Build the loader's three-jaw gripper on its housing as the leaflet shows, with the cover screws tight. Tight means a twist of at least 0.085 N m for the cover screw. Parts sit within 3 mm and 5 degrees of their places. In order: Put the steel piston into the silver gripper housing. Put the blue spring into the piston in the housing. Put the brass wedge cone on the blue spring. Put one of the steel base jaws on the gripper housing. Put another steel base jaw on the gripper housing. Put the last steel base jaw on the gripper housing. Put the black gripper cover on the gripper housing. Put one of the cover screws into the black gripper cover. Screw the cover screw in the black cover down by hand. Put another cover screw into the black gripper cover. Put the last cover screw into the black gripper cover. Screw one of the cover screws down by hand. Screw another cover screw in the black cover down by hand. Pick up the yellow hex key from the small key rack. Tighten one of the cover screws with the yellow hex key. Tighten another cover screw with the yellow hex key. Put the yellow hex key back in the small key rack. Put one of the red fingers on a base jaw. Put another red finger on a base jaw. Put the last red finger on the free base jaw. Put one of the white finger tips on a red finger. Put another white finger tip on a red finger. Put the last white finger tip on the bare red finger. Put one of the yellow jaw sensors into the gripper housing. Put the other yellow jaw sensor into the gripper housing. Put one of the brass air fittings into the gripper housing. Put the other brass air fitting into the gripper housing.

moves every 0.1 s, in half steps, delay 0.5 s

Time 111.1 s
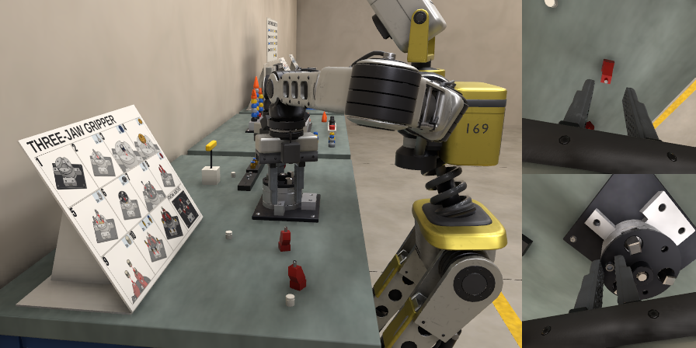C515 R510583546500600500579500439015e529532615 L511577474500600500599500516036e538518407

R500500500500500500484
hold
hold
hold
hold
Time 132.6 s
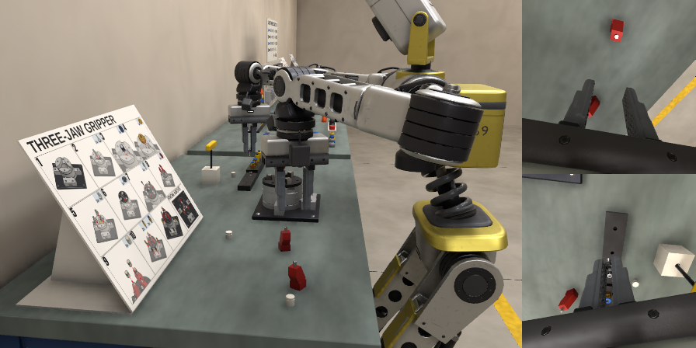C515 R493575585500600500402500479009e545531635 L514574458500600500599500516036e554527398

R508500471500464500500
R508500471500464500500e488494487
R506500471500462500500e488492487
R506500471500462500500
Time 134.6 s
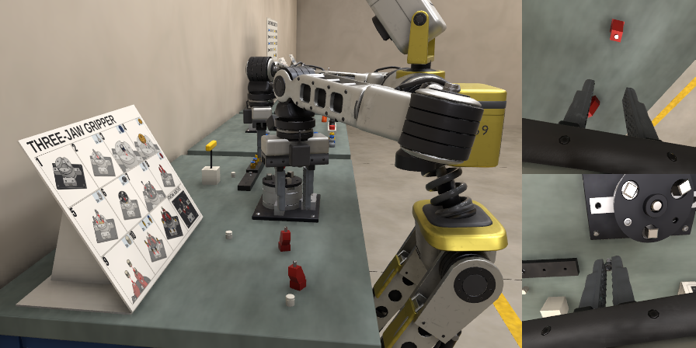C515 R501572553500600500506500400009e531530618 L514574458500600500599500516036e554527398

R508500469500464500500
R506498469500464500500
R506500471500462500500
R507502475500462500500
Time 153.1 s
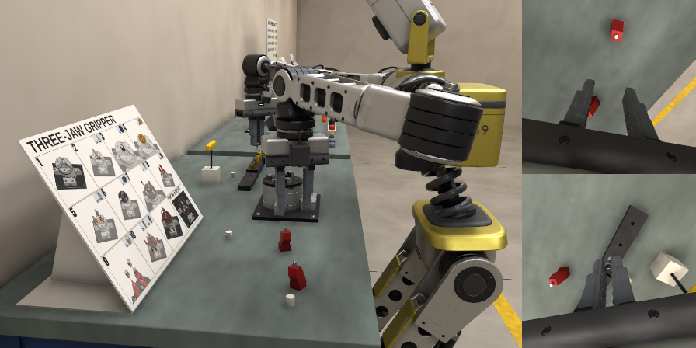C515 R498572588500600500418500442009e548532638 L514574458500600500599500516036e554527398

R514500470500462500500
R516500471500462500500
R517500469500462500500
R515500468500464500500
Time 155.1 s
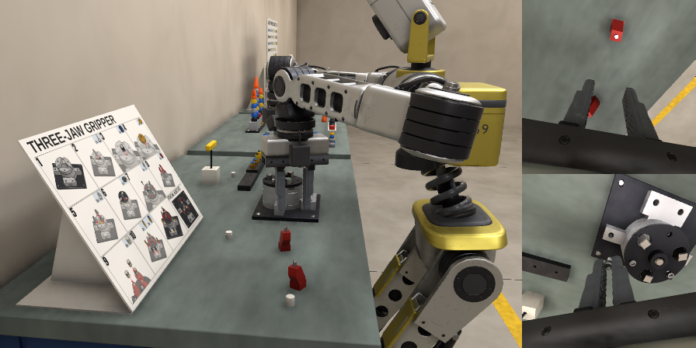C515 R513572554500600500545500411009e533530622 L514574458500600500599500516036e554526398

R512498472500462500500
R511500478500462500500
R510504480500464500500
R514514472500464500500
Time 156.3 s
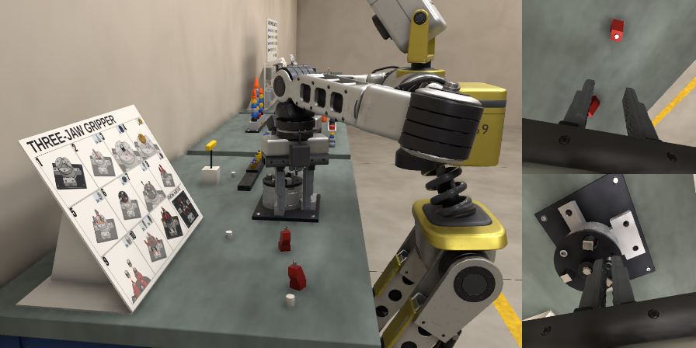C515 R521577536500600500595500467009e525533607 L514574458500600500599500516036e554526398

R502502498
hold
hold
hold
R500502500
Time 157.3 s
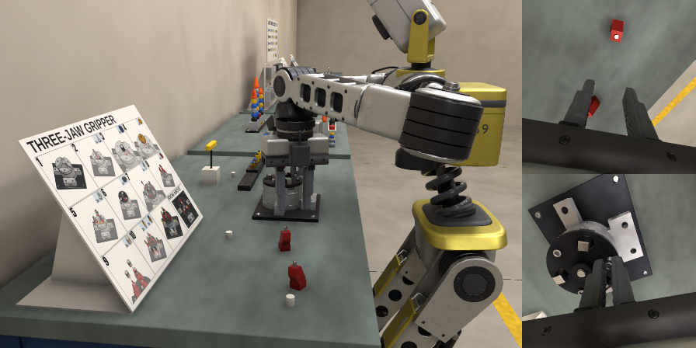C515 R522579536500600500596500470009e525535607 L514574458500600500599500516036e554526398

R500506500
R500504500
R500506500
R502506500
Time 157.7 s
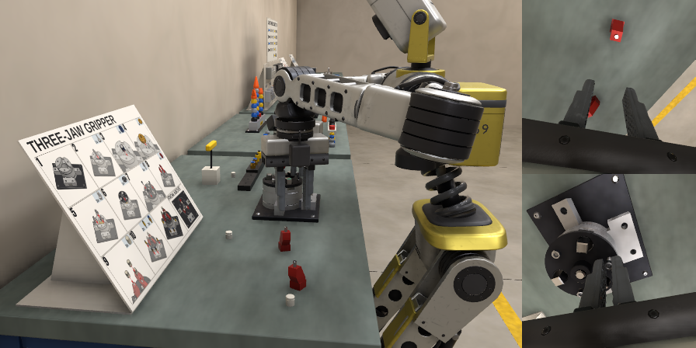C515 R522580536500600500596500470009e525535607 L514574458500600500599500516036e554526398

R502504500
R500504500
hold
hold
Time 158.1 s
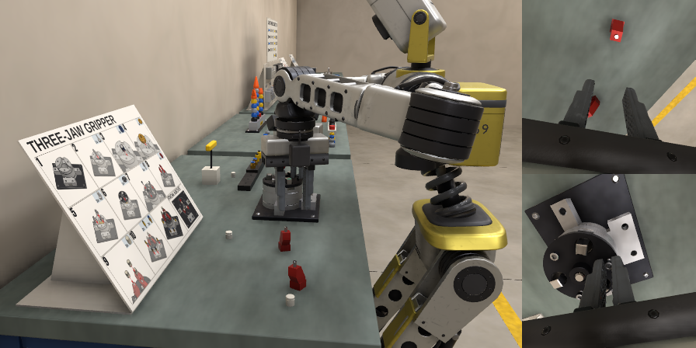C515 R522581536500600500595500470009e525536607 L514574458500600500599500516036e554526398

R502502500500522500500
R502502500500548500500
R502502500500576498500e500494502
R502502500500596498500
R502502500500606500500
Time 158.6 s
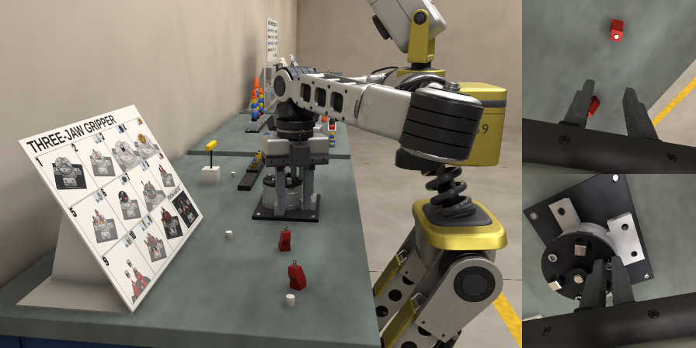C515 R522582536500600500595500470009e525536607 L514574458500600500599500516036e554526398

R502502500500608500500
R502502500500608498500 L500500500
R504502499500608498500
R504502499500608500500
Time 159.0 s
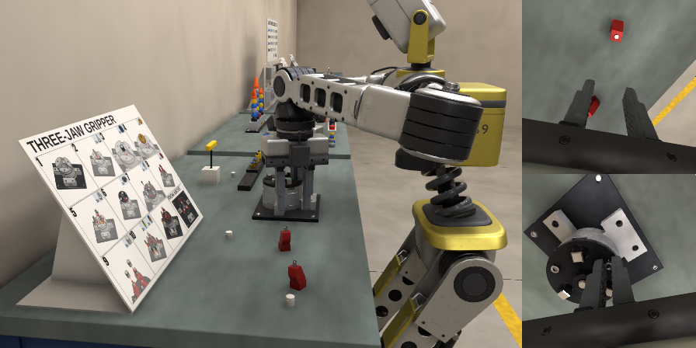C515 R522582536500600500581500441009e525536607 L514574458500600500599500516036e554527398

R502502498500608500500
R502502498498608500500
R502502498498608500500
R502502498498608500500
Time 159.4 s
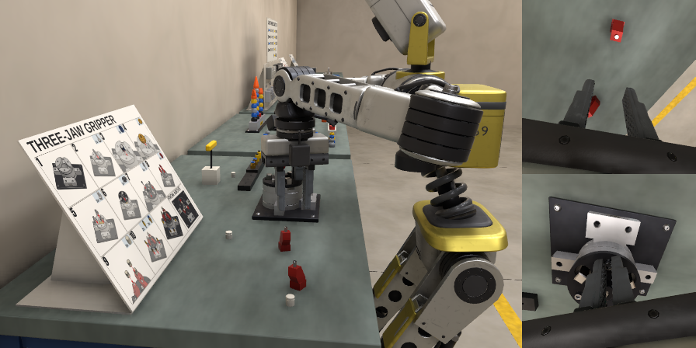C515 R522582536500600500515500401009e525535607 L514574458500600500599500516036e554527398

R501502496498608500500
R501502496500608500500
R501502496500608500500
R501502496498608500500
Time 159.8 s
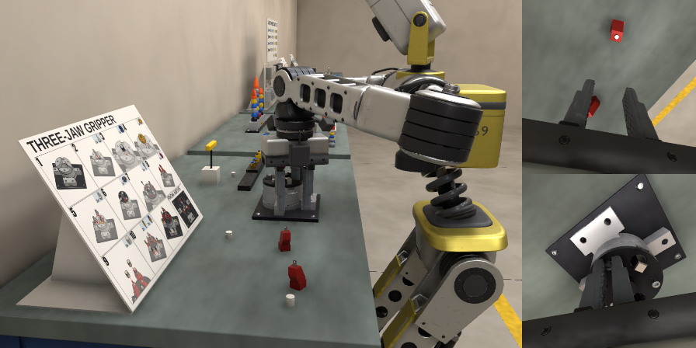C515 R522582536500600500439500421009e525535607 L514574458500600500599500516036e554527398

R499500496498608500500
R498500498498608500500
R498500498500610502500
R498500498500610502500
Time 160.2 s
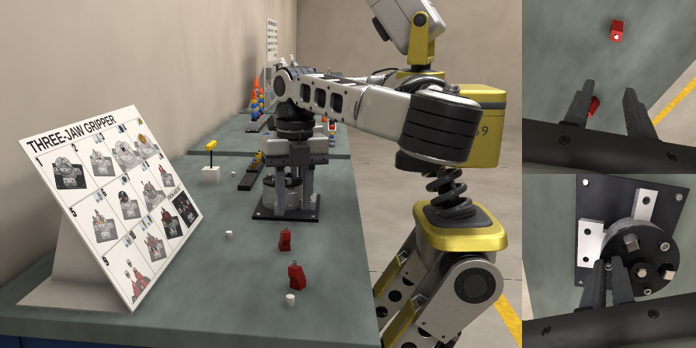C515 R522582536500600501401500488009e525535607 L514574458500600500599500516036e554527398

R498500498500608502500
R498500498500608500500
R498500498500608500500
R498500498500608502500
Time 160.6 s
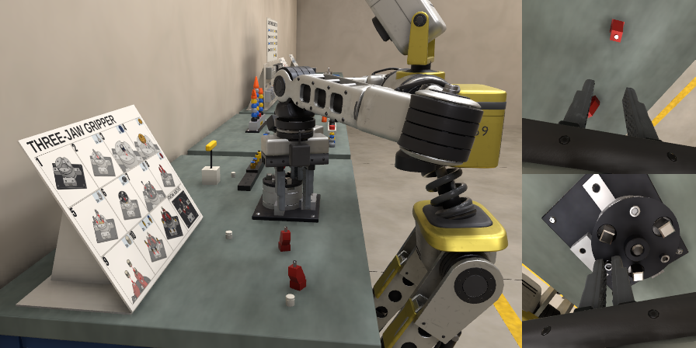C515 R523582536500600500429500571009e525535608 L514574458500600500599500516036e554527398

R498500500500608502500
R498500500500608500500
R498500500500604500500
R498500500500586500500
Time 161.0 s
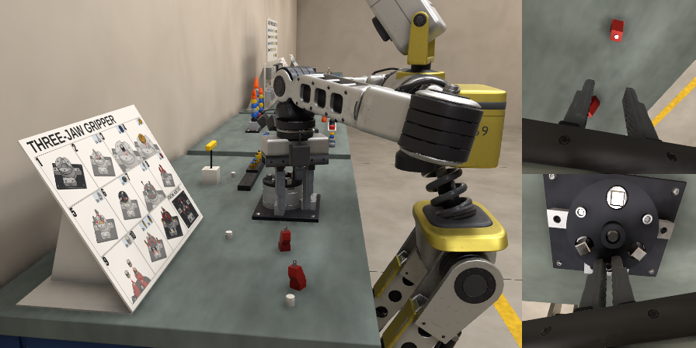C515 R523582536500600500502500600008e525534607 L514574458500600500599500516036e554527398

R498500500500562500500
R498500500500532500500
R498500500500510500500
hold
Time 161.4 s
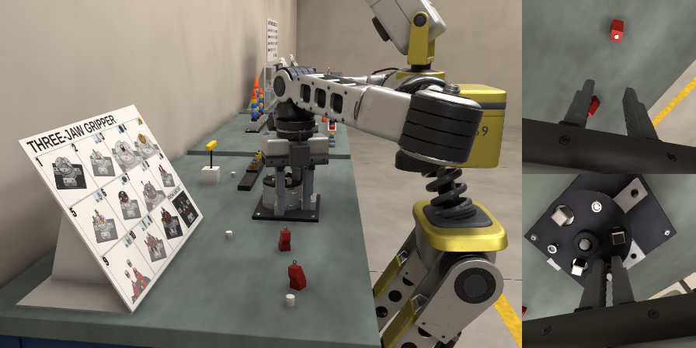C515 R523582536500600500573500568008e525534607 L514574458500600500599500516036e554527398

hold
hold
R498500500500500502515
R498500500500500502507
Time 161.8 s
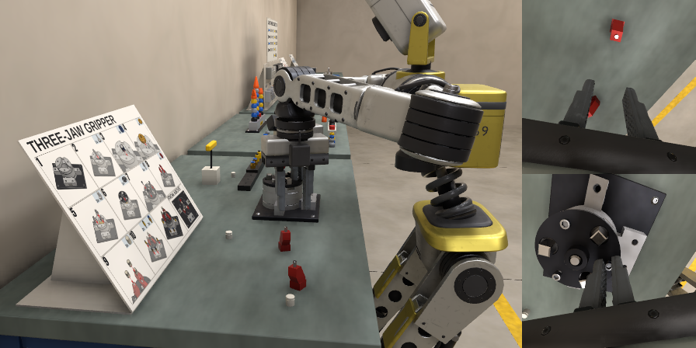C515 R522582536500600500593500536008e525534607 L514574458500600500599500516036e554527398

hold
hold
hold
hold
hold
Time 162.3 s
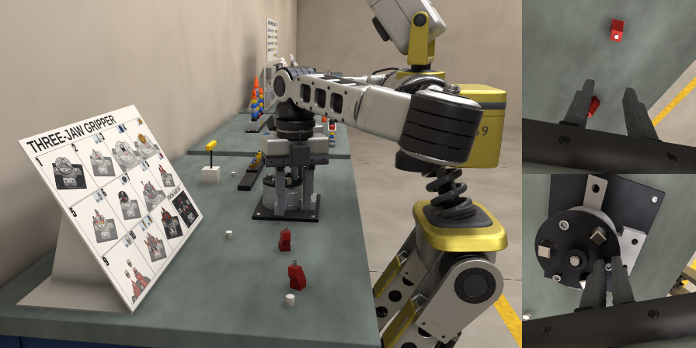C515 R522582536500600500594500535023e525534607 L514574458500600500599500516036e554527398

hold
R500500502500478500500
R500502502500452500500
R500502500500424500500
R502500500500404500500e500496498
R502500500500394500500e500494500
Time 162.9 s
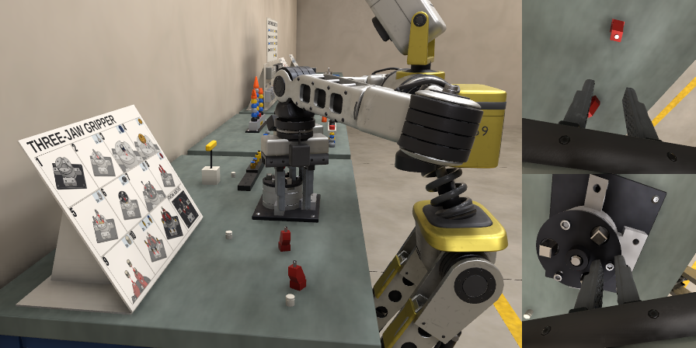C515 R522582536500600500594500535015e525534607 L514574458500600500599500516036e554527398

R500500500500392500500
R500500500500392500500
R500498498500394500500
R500500498500394500500
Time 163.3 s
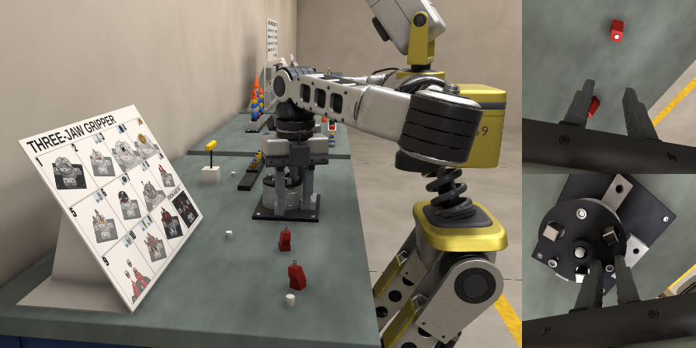C515 R522582536500600500563500577015e525534608 L514574458500600500599500516036e554527398

R500500500500392500500
R500502500500392500500
R500502500500394500500
R500500500500394500500
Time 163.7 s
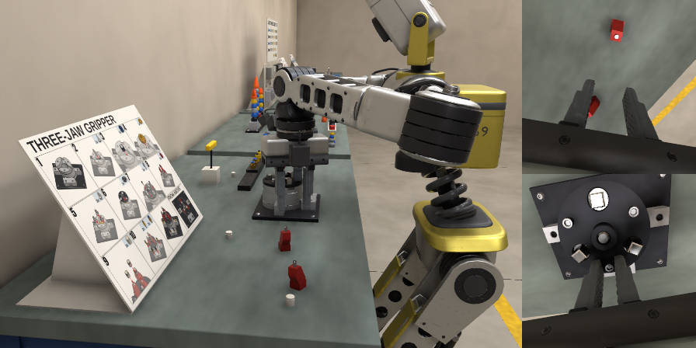C515 R522582536500600500488500599015e525534608 L514574458500600500599500516036e554527398

R500498500500392500500
R500500500500392500500
R500500500500392500500
R500500500500394500500
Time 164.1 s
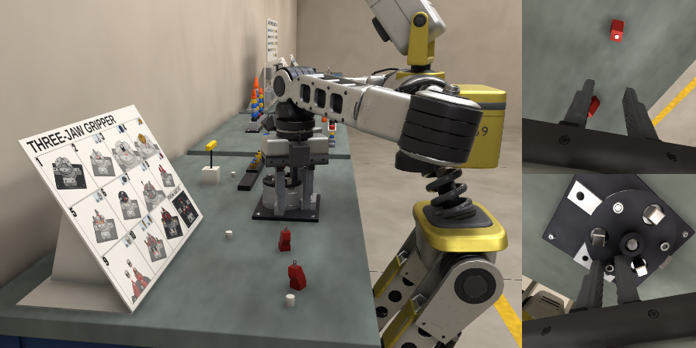C515 R522583536500600500421500561015e525535607 L514574458500600500599500516036e554527398

R500500500500394500500
R500500500500392500500
R500500500500392500500e500494500
R500500500500392500500
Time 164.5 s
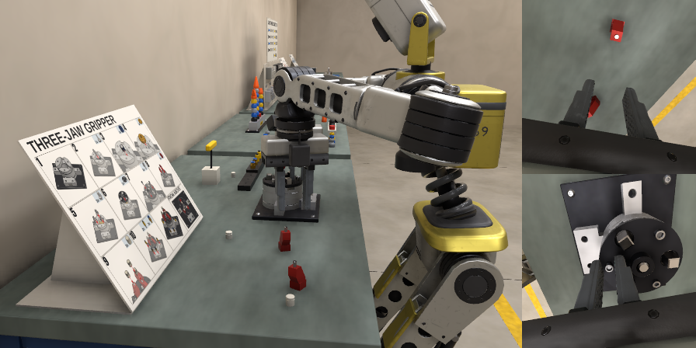C515 R522582536500600500401500485015e525535607 L514574458500600500599500516036e554527398

R500500500500394500500
R500500500500394500500
R500500500500392500500
R500500500500392500500
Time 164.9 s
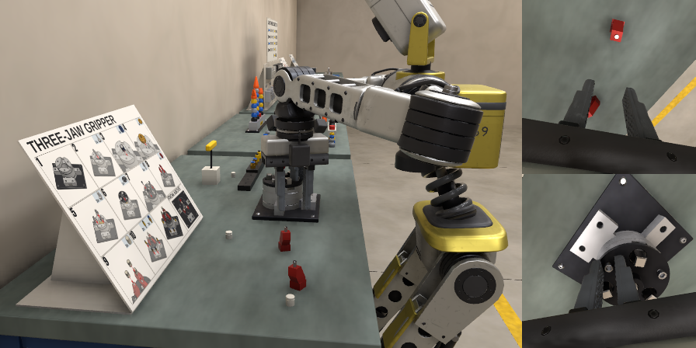C515 R522582536500600500434500424015e525536607 L514574458500600500599500516036e554527398

R500500500500394500500
R500500500500394500500
R500500500500396500500
R500500500500414500500
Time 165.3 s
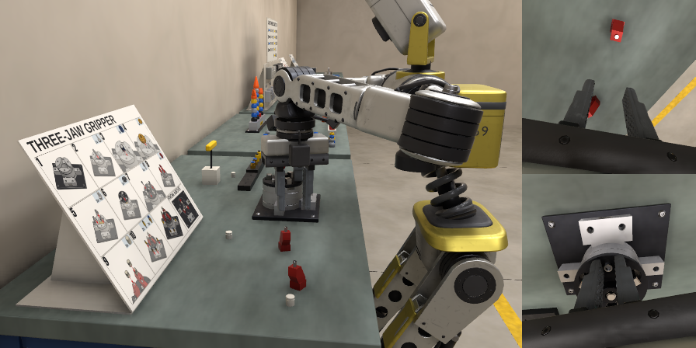C515 R522582536500600500509500400015e525535607 L514574458500600500599500516036e554527398

R500500500500438500500
R500500500500468500500
R500500500500490500500
hold
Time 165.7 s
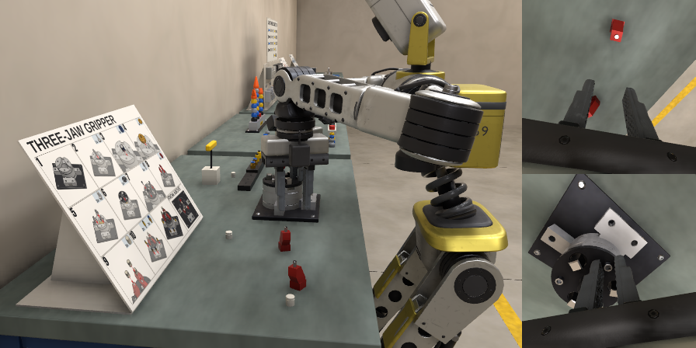C515 R522582536500600500583500444015e525536607 L514574458500600500599500516036e554527398

hold
R500498502
R498498502
hold
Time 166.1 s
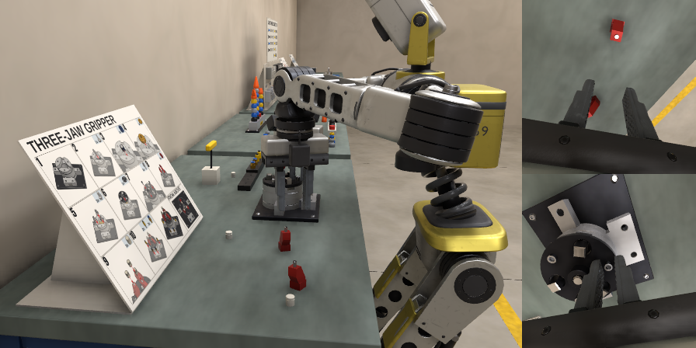C515 R522582536500600500596500470015e525536607 L514574458500600500599500516036e554527398

hold
hold
R500500500500500500485
hold
hold
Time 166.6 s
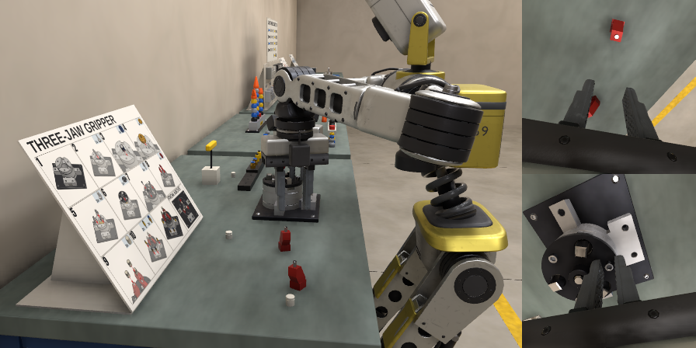C515 R522582536500600500595500470015e525536608 L514574458500600500599500516036e554527398

hold
hold
hold
hold
R500502500
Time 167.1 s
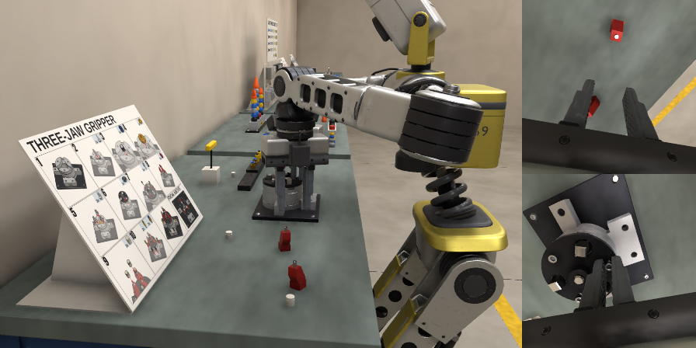C515 R522582536500600500595500470009e525536607 L514574458500600500599500516036e554527398

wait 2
R500502500502522500500
R500502500502548500500
R500502500500574500500
R500502500500596500500
R500502500500606500500
R500502500500606500500
R500502500500606500500
R502502500500608500500
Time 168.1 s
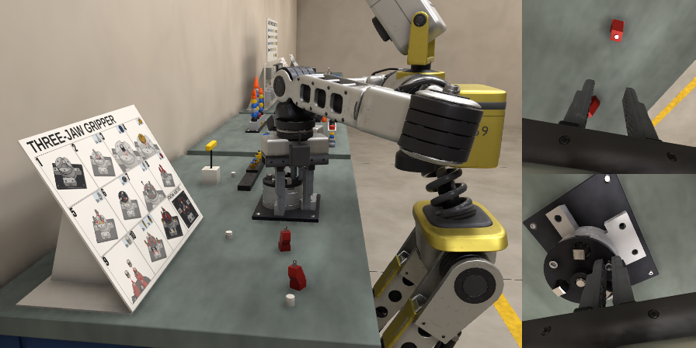C515 R522582536500600500586500448009e525536607 L514574458500600500599500516036e554527398

R500502500500608500500
R500502500500606500500
R500502500500608500500e500492498
R500502500500608500500
